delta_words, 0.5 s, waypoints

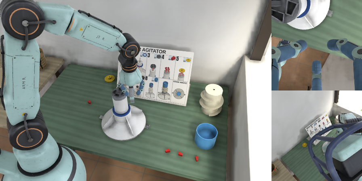R -63 703 704, -1 100 1, 88 1 -47, 40, tips 0 -27 147, 25 14 147, -25 14 146. Base. Camera 976, -5 69 72, 100 7 0

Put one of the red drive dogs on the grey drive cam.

R right 71 down 80 near 50 cw 10 close 16t500508497i491494496m509495497 B500500500
